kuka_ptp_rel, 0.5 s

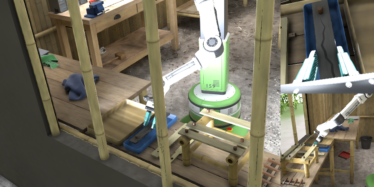R joints -31 56 110 78 -20 -43 115, 859 -176 62, 59 -20 -78, -32 -95 0, 43. Torso joints 583. Camera 2348 442 1190, -79 -35 -50, -34 93 -11

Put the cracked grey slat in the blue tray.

PTP_REL {A1 2.37, A2 -2.83, A3 -0.12, A4 -6.58, A5 2.16, A6 4.17, A7 -0.74}
GRIP(33.3)
